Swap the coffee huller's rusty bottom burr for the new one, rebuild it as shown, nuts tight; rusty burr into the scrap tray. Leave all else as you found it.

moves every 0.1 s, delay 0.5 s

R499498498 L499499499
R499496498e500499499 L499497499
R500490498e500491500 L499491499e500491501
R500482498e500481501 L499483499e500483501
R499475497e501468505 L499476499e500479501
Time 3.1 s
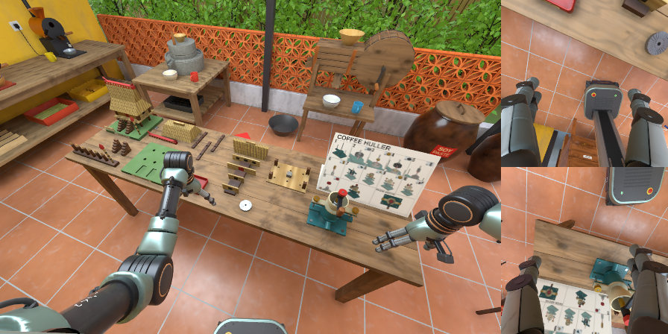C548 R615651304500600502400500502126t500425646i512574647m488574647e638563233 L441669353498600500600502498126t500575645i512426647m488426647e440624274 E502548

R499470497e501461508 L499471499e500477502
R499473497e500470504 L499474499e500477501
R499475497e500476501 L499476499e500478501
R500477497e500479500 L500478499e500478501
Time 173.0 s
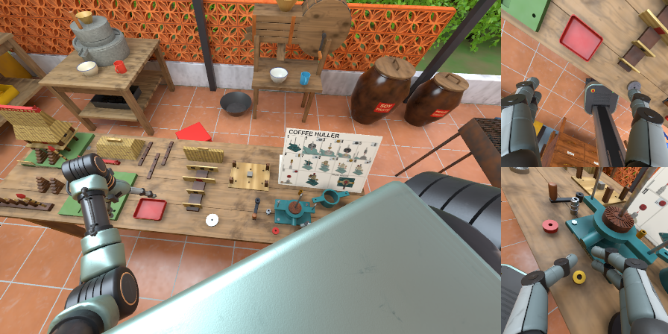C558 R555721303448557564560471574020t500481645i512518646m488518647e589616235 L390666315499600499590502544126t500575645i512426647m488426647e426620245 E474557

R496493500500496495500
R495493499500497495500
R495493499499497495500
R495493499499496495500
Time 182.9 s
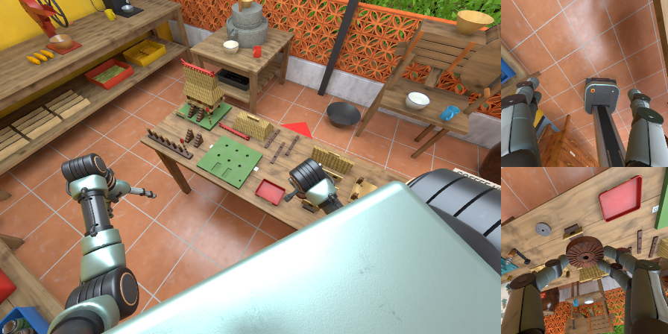C558 R550667328524593528436493577045t500469645i512534646m488527646e580624248 L390666314498600499590502544126t500575645i512426647m488426647e425620244 E474557

R483530517500504500500
R478535519501505500500
R476541521501506500500
R477543522500506500500
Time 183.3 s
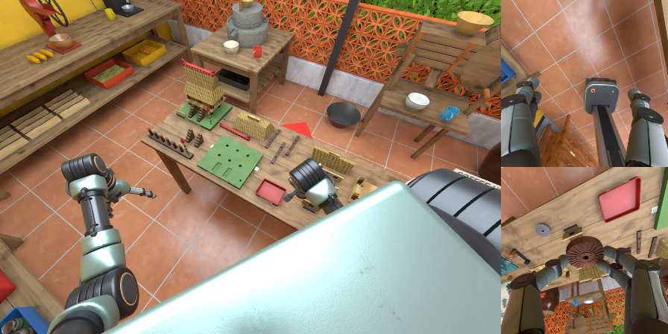C558 R551667328524593528436493577045t500469645i512534646m488527646e581624248 L391666314499600499590502544126t500575645i512426647m488426647e426620244 E474557

R477543523500505500500
R478541522501505500500
R481537520501505501500
R485529517501504501500
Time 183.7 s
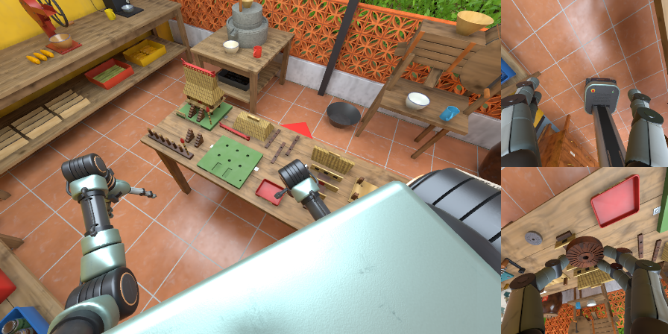C558 R544680335526593527441494580045t500469645i512534646m488527646e566629251 L390666314499600499590502544126t500575645i512426647m488426647e426620244 E474557

R489520513501503500500
R492512508500502500500
R496506503
R498503501
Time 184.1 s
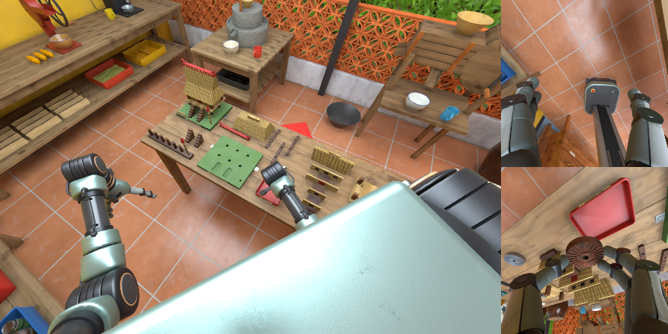C558 R534699345529593524448494585045t500469645i512534646m488527646e551631262 L391666314498600499590502544126t500575645i512426647m488426647e426620244 E474557

R499500499
hold
hold
hold
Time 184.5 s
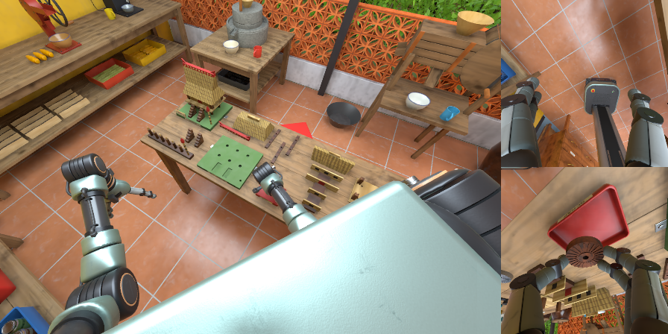C558 R529710351530593523452494587045t500469645i512534646m488527646e545630271 L391666314499600499590502544126t500575645i512426647m488426647e427620244 E474557

R498503502
R496509504
R496514504
R497518502t500535487m500472488
R498517501
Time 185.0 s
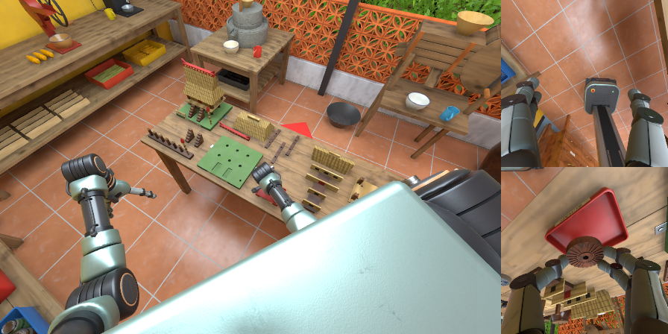C558 R528711352530593523452494587045t500469645i512534646m488527646e544630272 L391666314499600499590502544126t500575645i512426647m488426647e426620244 E474557

R500513499
R501509499
R501506500
R500504500
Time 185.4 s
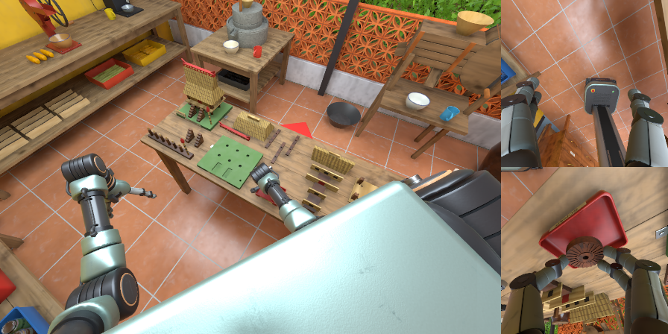C558 R527715353530593523452494587045t500469645i512534646m488527646e542629276 L391666314499600499590502544126t500575645i512426647m488426647e426620244 E474557

R500503499t500527491i500475494m500479491
Rt500510498i500491499m500493498
Rt500499500i500501500m500501500
Rt500498500i500502500m500502501
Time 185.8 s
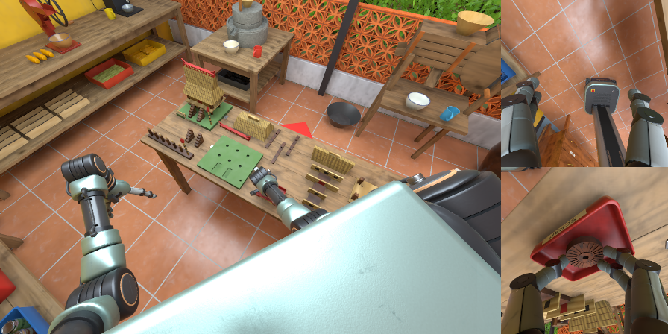C558 R527722354530593523452494587045t500469645i512534646m488527646e540628280 L391666314499600499590502544126t500575645i512426647m488426647e427620244 E474557

Rt500497500i500503500m500504501
R501500499t500497500i500504500m500506501
Rt500494500i500505500m500513501
Ri500503500m500514501
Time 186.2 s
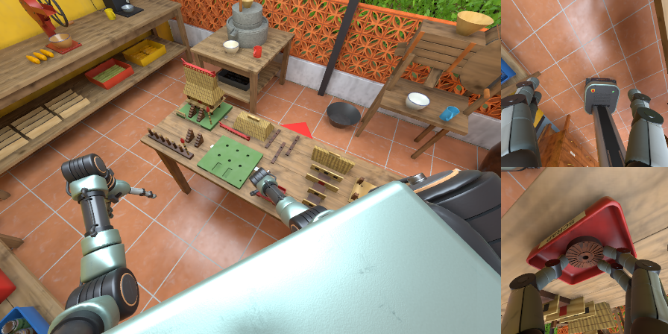C558 R527724354530593523452494587046t500468645i512535647m488527645e539627282 L391666314499600499590502544126t500575645i512426647m488426647e427620244 E474557

Rt500497500i500500499
Ri500499500m500502500
hold
Rm500497500
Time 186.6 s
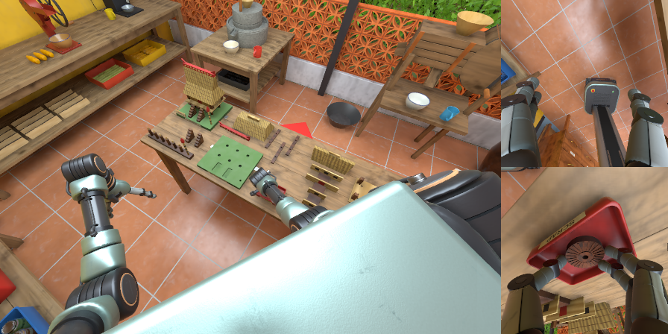C558 R526724354529593523452493587052t500465645i512538647m488529646e539627282 L391666314499600499590502544126t500575645i512426647m488426647e426620244 E474557

hold
Rm500499500
hold
hold
R500485498
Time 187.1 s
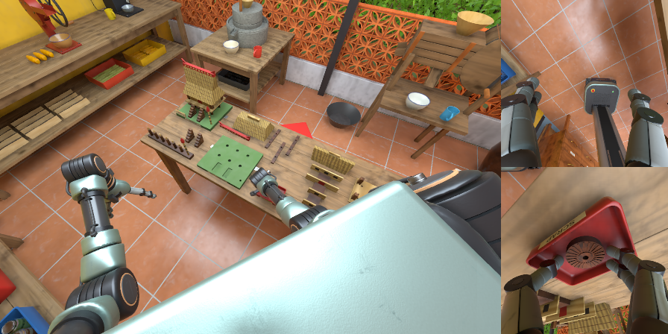C558 R527724354529593523452494587063t500460645i512540647m488540647e539627282 L391666314499600499590502544126t500575645i512426647m488426647e427620244 E474557

R503471496500499500500
R515469488500496500500
R529474479500493500500t500498501i500501500m500501500
R538480471500491500500
R543485468500489500500
R544490467500489500500
R544491467500490500500
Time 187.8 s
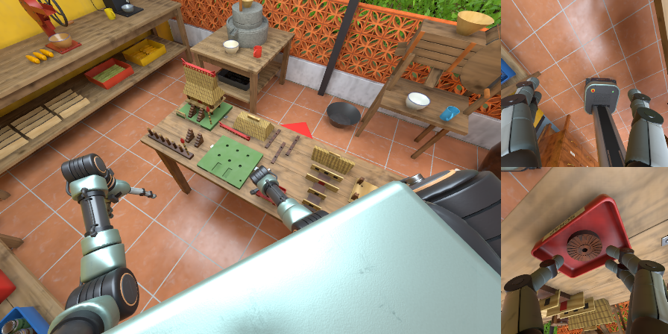C558 R527718353529593523451494587062t500460645i512539647m488539647e542628277 L391666314499600499590502544126t500575645i512426647m488426647e427620244 E474557

R543492468500490500500
R540494469500490500500
R542497468500490499500
R545500467500490500500
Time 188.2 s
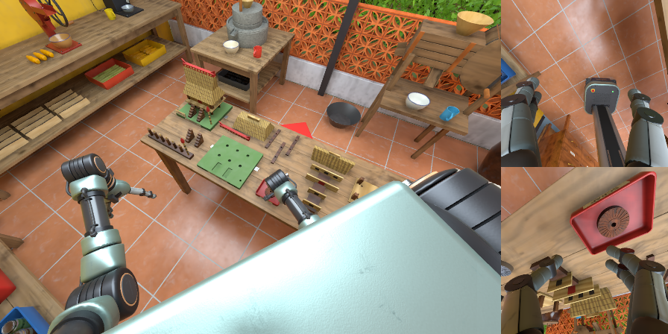C558 R541709343526593527441493580065t500458646i512540647m488540647e558630261 L391666314499600499590502544126t500575645i512426647m488426647e426620244 E474557

R543505468500490500500
R540509469500490500500
R533513474500492500500
R525516482500493500500
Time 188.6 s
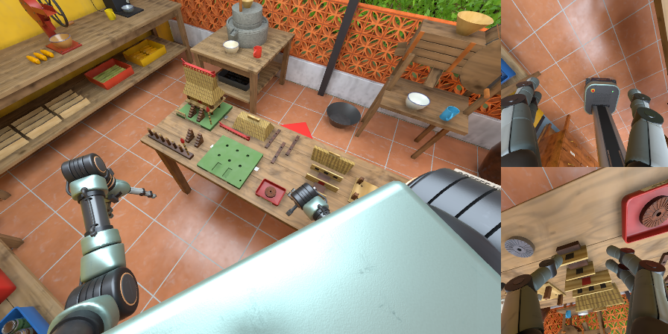C558 R559706330521593530429493570065t500458646i512540647m488540647e580624247 L390666314499600499590502544126t500575645i512426647m488426647e426620245 E474557

R516516489500495500500
R507513495500497500500
R503509497
R502505498
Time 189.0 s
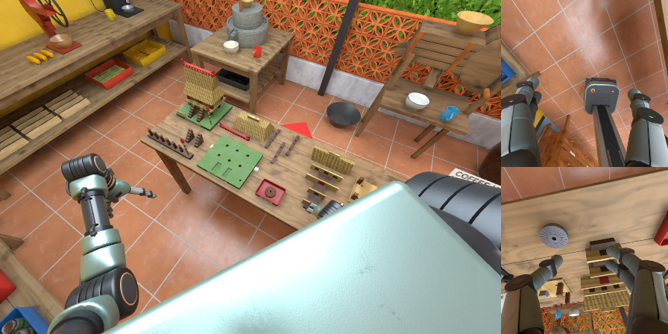C558 R578708317517593533419494558065t500458646i512540647m488540647e600610241 L390666314499600499590502544126t500575645i512426647m488426647e426620245 E474557

hold
hold
hold
hold
